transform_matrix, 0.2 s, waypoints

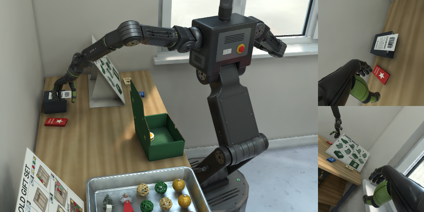R 373 -110 992, 29 49 -82, 41 71 57, 46, tips 15 16 125, 21 77 125, 4 77 125, -13 78 122, -27 80 109. L 217 761 934, -25 14 -96, -78 -61 12, 63, tips 15 -8 125, 21 -86 126, 4 -85 125, -12 -86 122, -27 -88 109. Base. Camera -1303 1140 1791, 74 -44 -51, -50 -87 2
right matrix: -0.866 0.410 0.286 0.373 0.500 0.711 0.495 -0.110 0.000 0.571 -0.821 0.992; gripper: 0.046; thumb: 0.015 0.016 0.125; index: 0.021 0.077 0.125; middle: 0.004 0.077 0.125; ring: -0.013 0.078 0.122; little: -0.027 0.080 0.109
left matrix: 0.572 -0.780 -0.254 0.217 -0.777 -0.615 0.138 0.761 -0.263 0.118 -0.957 0.934; gripper: 0.063; thumb: 0.015 -0.008 0.125; index: 0.021 -0.086 0.126; middle: 0.004 -0.085 0.125; ring: -0.012 -0.086 0.122; little: -0.027 -0.088 0.109
base: 0.000 0.000 0.000

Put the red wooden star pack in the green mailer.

right index: 0.022 0.077 0.125; middle: 0.004 0.078 0.126; ring: -0.013 0.079 0.122; little: -0.028 0.080 0.109
left matrix: 0.688 -0.692 -0.218 0.224 -0.686 -0.719 0.117 0.777 -0.238 0.069 -0.969 0.914; middle: 0.004 -0.086 0.125
